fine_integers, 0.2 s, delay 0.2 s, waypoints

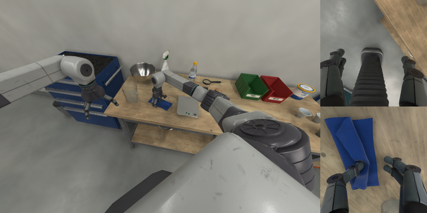R 596 -386 32, 0 0 -100, -35 94 0, 46, tips 0 -32 146, 12 31 146, -12 31 147. L 554 -12 236, 0 0 -100, 0 -100 0, 126, tips 0 75 145, 12 -74 147, -12 -74 147. Camera 81 -47 683, 54 -39 -75, -56 -83 2
59641,-38645,3210,-5615,30898,-25,4633,0,-3214,14554,1152,3147,14646,-1151,3111,14689,55396,-1206,23613,-31396,-5,39,12610,0,7515,14544,1151,-7410,14652,-1152,-7410,14652

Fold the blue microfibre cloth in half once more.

58408,-35317,4059,-5608,30913,-89,4670,0,-3187,14551,1152,3172,14661,-1152,3146,14703,55406,-1212,23581,-31406,-6,22,12610,0,7515,14544,1151,-7410,14652,-1152,-7410,14652
